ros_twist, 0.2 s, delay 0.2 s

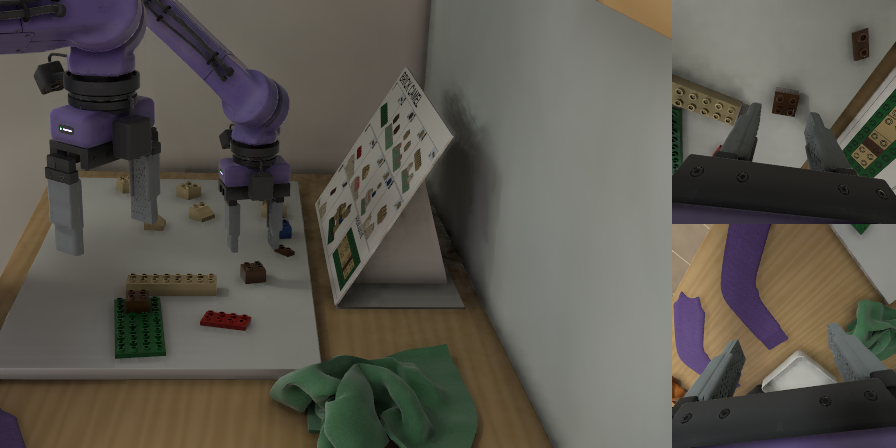R 454 -318 281, 0 0 -100, 56 83 0, 94. L 586 137 80, 0 0 -100, 96 28 0, 51. Base. Camera 617 -1268 662, 6 93 -37, 100 -5 5

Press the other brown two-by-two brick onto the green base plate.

right_twist: {linear: {x: 0.000, y: 0.000, z: 0.000}, angular: {x: 0.00, y: 0.00, z: 0.00}}
right_gripper: {position: 0.094}
left_twist: {linear: {x: 0.003, y: 0.011, z: -0.046}, angular: {x: 0.00, y: 0.00, z: 0.00}}
left_gripper: {position: 0.051}
cmd_vel: {linear: {x: 0.000, y: 0.000}, angular: {z: 0.00}}
